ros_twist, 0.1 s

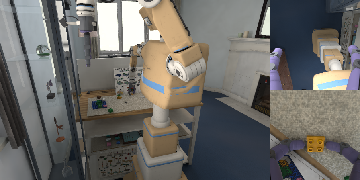R 31 -699 7, 1 0 -100, 71 70 0, 37, tips 0 -27 130, 0 27 130. L 397 183 545, 4 0 -100, 0 -100 0, 126, tips 0 75 146, 0 -74 147. Base. Camera 368 793 641, -22 -91 -35, -97 24 -1

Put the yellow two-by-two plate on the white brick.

right_twist: {linear: {x: 0.000, y: 0.000, z: 0.000}, angular: {x: 0.00, y: 0.00, z: 0.00}}
right_gripper: {position: 0.026}
right_thumb: {thumb_x: 0.000, thumb_y: 0.000, thumb_z: 0.000}
right_index: {index_x: 0.000, index_y: 0.000, index_z: 0.000}
left_twist: {linear: {x: 0.000, y: 0.000, z: 0.000}, angular: {x: 0.00, y: 0.00, z: 0.00}}
left_gripper: {position: 0.126}
left_thumb: {thumb_x: 0.000, thumb_y: 0.000, thumb_z: 0.000}
left_index: {index_x: 0.000, index_y: 0.000, index_z: 0.000}
cmd_vel: {linear: {x: 0.000, y: 0.000}, angular: {z: 0.00}}
